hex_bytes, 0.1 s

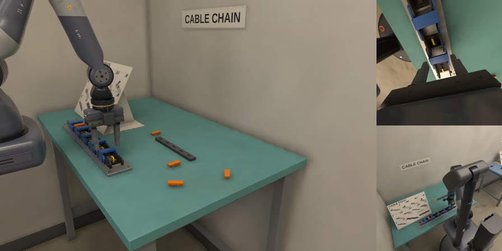R -259 351 810, 0 100 0, 80 0 60, 57. Base. Camera 414, 0 33 94, 100 -1 0

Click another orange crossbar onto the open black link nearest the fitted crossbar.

77787D7B47FF7FF85AB8E800800800
